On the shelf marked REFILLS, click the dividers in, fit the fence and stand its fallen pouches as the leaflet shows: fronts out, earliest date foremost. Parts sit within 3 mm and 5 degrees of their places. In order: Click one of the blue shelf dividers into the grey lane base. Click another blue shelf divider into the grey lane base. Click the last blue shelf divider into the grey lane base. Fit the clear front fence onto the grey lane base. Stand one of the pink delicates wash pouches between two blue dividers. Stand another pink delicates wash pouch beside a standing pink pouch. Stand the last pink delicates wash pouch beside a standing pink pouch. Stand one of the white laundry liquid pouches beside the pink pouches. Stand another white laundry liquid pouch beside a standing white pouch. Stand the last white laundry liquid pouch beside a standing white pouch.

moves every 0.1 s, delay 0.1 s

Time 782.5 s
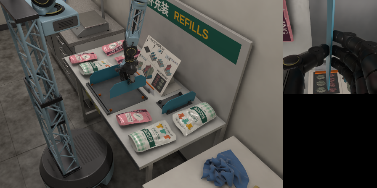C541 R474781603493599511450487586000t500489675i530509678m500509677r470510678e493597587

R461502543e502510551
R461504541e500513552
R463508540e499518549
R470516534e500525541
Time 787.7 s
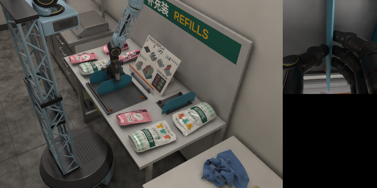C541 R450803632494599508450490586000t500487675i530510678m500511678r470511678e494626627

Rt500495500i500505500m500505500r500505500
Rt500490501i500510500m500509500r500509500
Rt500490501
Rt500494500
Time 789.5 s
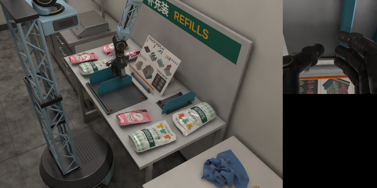C541 R463787621495600507450491586020t500477676i530520678m500520678r470521678e494606616

R543497464
R543498465
R544498463
R546498461
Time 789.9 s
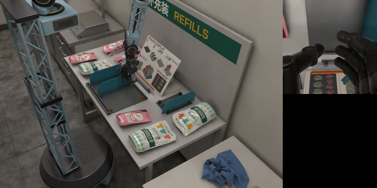C541 R480786606495600507450492586020t500477676i530520678m500520678r470521678e494602599

R545498462
R543498464499500499500
R543497465
R545497465
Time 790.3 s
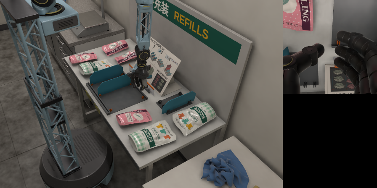C541 R498785590495600506449492586020t500477676i530520678m500520678r470521678e493600581

R547498467e496506469
R549500472e497510477
R552502480499500499500e499514485
R554503488e501517491
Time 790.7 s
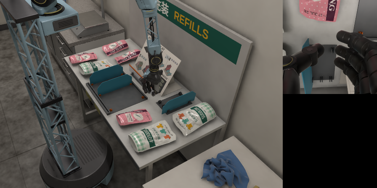C541 R517784577495600506450493586020t500477676i530520678m500520678r470521678e491602569

R555503495e504520499
R556506502
R555508511
R554508518
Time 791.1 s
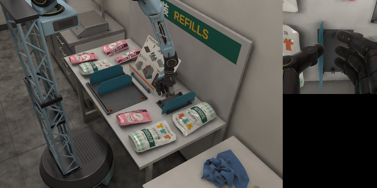C541 R539786575495600505449493586020t500477676i530520678m500520678r470521678e492611567

R548507522
R541507521
R531506517
R521504512
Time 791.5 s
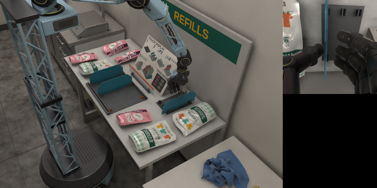C541 R558789582495600505450493586020t500477676i530520678m500520678r470521678e495624573

R511501507
hold
hold
hold
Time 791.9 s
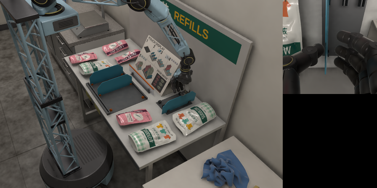C541 R562790585496600505449494586020t500477676i530520678m500520678r470521678e495628576

hold
R500504499
R500509499
R501517498
R501521498
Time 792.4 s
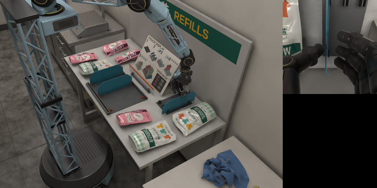C541 R562792585496600505449494586020t500477676i530520678m500520678r470521678e495630575

R500522498
R501517499
R501512499
R500509500
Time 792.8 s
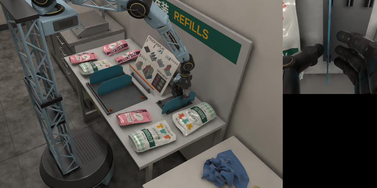C541 R563800584496600505449494586020t500477676i530520678m500520678r470521678e495638576

hold
R500502500
hold
hold
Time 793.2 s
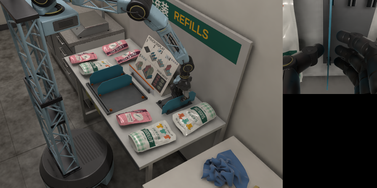C541 R563802584496600505449494586020t500477676i530520678m500520678r470521678e495641576

hold
Rt500503500i500497500m500497500r500496500
Rt500505500i500495500m500495500r500494500
Rr500494500
Rt500505500i500495500m500495500r500494499
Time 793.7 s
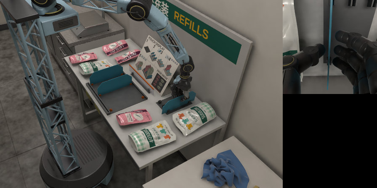C541 R563802584496600505449494586014t500480676i530517678m500517678r470516679e495641576

Rt500505500i500495500m500495500r500494499
Rt500505500i500495500m500495500r500495500
Rt500505500i500495500m500495500r500495500
Rt500505500i500495500m500495500r500496500
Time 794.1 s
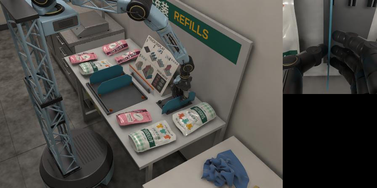C541 R563802584496600505449494586003t500485676i530512678m500511678r470510678e495641576

Rt500503499i500499499m500499499r500498499
Rt500511495i500495498m500495498r500494497
Rt500519490i500491496m500491496r500489495
Rt500521489i500490495m500489495r500488494
R500497500t500521489i500489495m500489495r500487494
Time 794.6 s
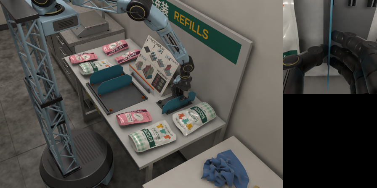C541 R563802584496600505449494586000t500488675i530509678m500509678r470509678e495641576

R500493499r500487495
R500488500i500490496
R500484500
R500479500
